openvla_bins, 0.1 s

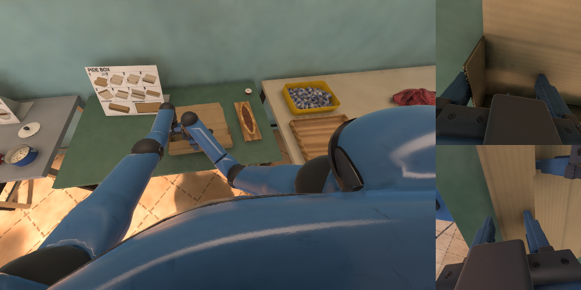R -125 -4 832, 0 47 88, -16 -87 46, 48. L -255 -23 900, 1 71 71, 99 -10 9, 94. Base. Camera 799, 0 -48 -88

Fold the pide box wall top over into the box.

128 129 128 128 128 128 158 128 128 128 128 128 128 255 128 128 128
